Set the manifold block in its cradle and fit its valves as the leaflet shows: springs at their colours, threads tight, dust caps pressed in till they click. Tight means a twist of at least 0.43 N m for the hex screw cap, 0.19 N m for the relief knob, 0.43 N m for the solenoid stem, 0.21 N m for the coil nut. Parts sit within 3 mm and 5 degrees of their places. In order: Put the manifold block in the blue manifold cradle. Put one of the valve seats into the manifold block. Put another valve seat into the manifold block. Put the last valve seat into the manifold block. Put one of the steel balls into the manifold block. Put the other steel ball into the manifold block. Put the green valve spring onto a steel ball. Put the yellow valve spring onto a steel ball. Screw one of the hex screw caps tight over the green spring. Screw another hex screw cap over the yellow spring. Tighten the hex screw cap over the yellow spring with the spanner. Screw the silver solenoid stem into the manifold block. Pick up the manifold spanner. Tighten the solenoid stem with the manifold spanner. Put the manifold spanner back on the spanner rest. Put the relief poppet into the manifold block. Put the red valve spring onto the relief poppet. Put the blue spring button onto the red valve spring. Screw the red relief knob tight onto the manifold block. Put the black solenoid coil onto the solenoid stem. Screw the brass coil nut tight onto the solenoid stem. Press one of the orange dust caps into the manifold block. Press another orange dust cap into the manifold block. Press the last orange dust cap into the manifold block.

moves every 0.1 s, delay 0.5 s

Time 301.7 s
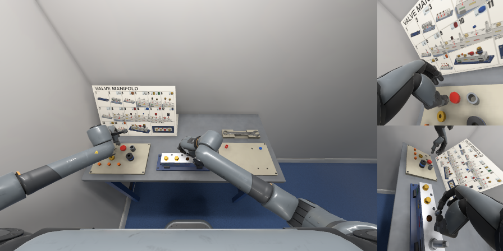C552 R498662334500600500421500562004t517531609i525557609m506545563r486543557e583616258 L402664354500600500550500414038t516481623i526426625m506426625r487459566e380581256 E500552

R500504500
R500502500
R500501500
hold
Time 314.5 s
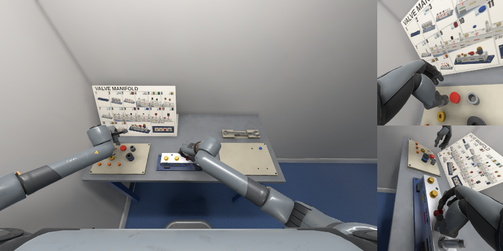C552 R498672334500600500421500562004t517531607i525558609m506545563r487542557e582617257 L402664354500600500550500414038t516481623i526426625m506426625r487459566e380581256 E500552

hold
hold
Le502508495
Le507519489
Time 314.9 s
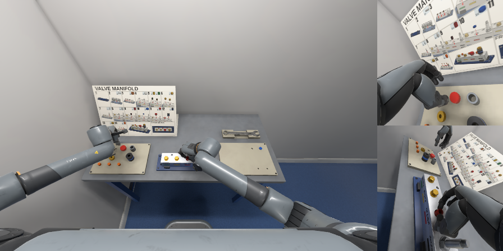C552 R498673334500600500421500562004t517531607i525558609m506545563r487542557e581617257 L402664354500600500550500414038t516481623i526426625m506426625r487459566e380581256 E500552

Le511526486
Le514527486
L500500500e516529486
Le519529487
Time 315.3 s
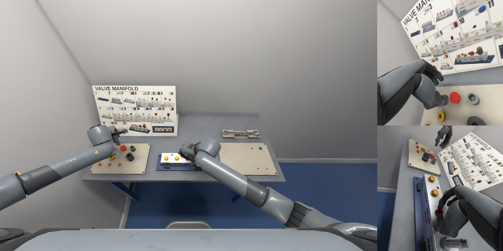C552 R498673334500600500421500562004t517531607i525558609m506545563r486543556e581617257 L401664354500600500550500414038t516481623i526426625m506426625r487459566e380581256 E500552

L500500500e518525489
Le511513494
L500500500
hold
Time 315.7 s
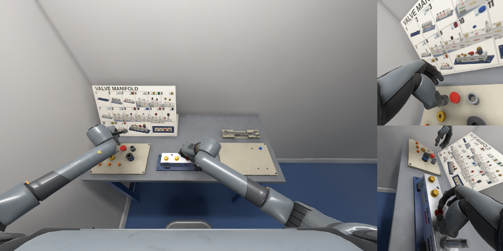C552 R498674334500600500421500562004t517531607i525558609m506545563r486543556e581617257 L402664354500600500550500414038t516481623i526426625m506426625r487459566e385591250 E500552

hold
hold
Rt501504499i499496498
Rt500501500i500499500
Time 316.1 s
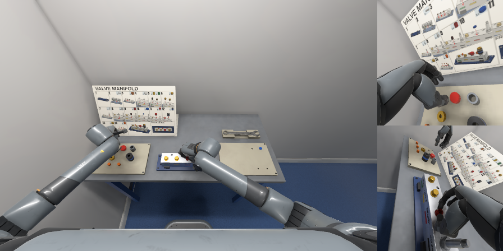C552 R498673334500600500421500562004t517531607i525558609m506545563r486543556e581617257 L401664354500600500550500414038t516481623i526426625m506426625r487459566e391600246 E500552

Rt500499500i500501500
Rt500498500i500502500
Rt500498499i500502499
Rt500497500i500503500
Rt500493500i501509500m500499504r500499503
Rt501495500i501508500m500499507r500499505
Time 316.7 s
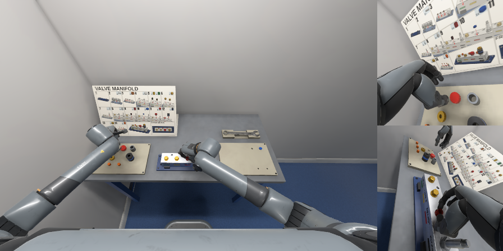C552 R498674334500600500421500562004t517531608i525559610m506545563r486543556e581617257 L401664354500600500550500414038t516481623i526426625m506426625r487459566e391600246 E500552

Rt500498500m500499507r500499505
Rm500500506r500499505
Rm500500504r500499505 L501504499
Rm500500503r500499504 L502513497
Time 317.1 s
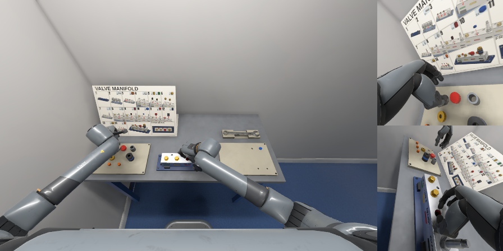C552 R498674334500600500421500562008t517528607i525561609m506545563r486543556e581617257 L402664354500600500550500414038t516481623i526426625m506426625r487459566e391600246 E500552

Ri500499500r500499503 L504524496
L505532495
R500499500 L505534495
R500496500 L503529497
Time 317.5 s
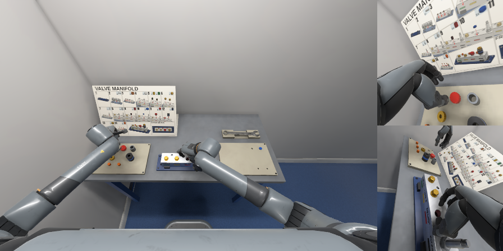C552 R498674334500600500421500562016t517524607i526569609m506543571r487542561e581617257 L401664354500600500550500414038t516481623i526426625m506426625r487459566e391600246 E500552

R500491500 L501519499
R500483500 L500508500
R500473501
R500462501
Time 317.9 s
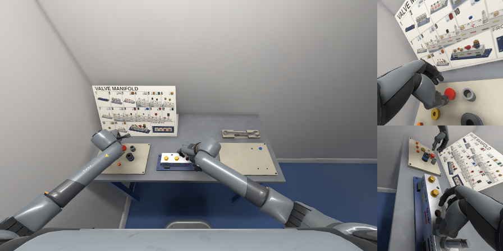C552 R498674334500600500421500562016t517524608i526569609m506543574r487540566e581617257 L403673353500600500550500414038t516481623i526426625m506426625r487459566e394604246 E500552

R507460502500501500500
R523468504500505500500
R539480508499509500500
R549492510499511500500
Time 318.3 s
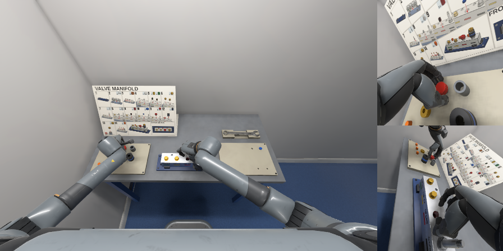C552 R498670333500600500421500562015t517524608i526568609m506543574r487540567e582617257 L404682352500600500550500414038t516481623i526426625m506426625r487459566e398607246 E500552

R553499511500512499500
R554502511500513499500
R553505511500513500500
R553509511500512500500
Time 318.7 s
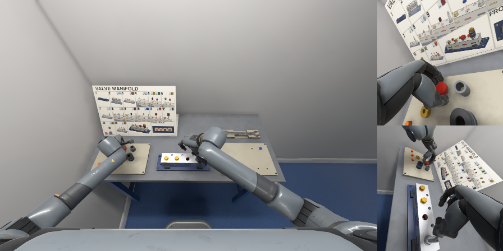C552 R503654335499600501424499564015t517524608i526568609m506543574r487540567e587614258 L404682352500600500550500414038t516481623i526426625m506426625r487459566e398607246 E500552

R552512510500512499500
R552514510500512499500
R552514511500512500500
R552514511500512500500
